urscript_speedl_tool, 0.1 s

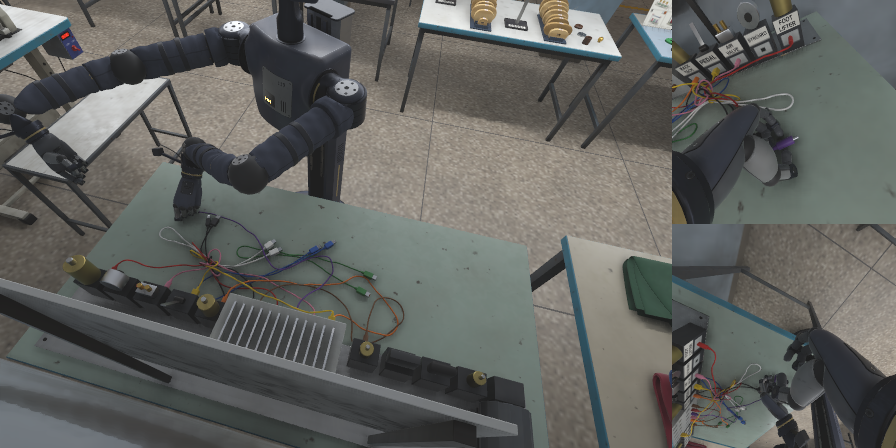R -680 709 620, 84 34 -41, -31 94 15, 10, tips 18 29 107, 18 65 108, 6 43 74, -10 41 66, -22 40 59. L -454 867 628, -26 96 1, 2 0 100, 14, tips 18 -26 106, 17 -67 107, 7 -43 70, -10 -40 60, -21 -40 55. Base. Camera 862, 4 82 57, 100 -5 0

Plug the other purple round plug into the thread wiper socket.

speedl(in_tool([0.000, 0.000, 0.000, 0.00, 0.00, 0.00]), a=5) # right
rq_move(227) # right
set_thumb([0.000, 0.000, 0.000]) # right
set_index([0.000, 0.000, 0.000]) # right
set_middle([0.000, 0.000, 0.000]) # right
set_ring([0.000, 0.000, 0.000]) # right
set_little([0.000, 0.000, 0.000]) # right
speedl(in_tool([-0.002, 0.007, -0.014, 0.00, 0.00, 0.00]), a=5) # left
rq_move(230) # left
set_thumb([0.006, -0.060, -0.011]) # left
set_index([0.008, 0.045, -0.010]) # left
set_middle([0.010, 0.003, -0.015]) # left
set_ring([0.000, -0.004, -0.015]) # left
set_little([-0.008, 0.006, -0.018]) # left
set_base([0.000, 0.000, 0.00])
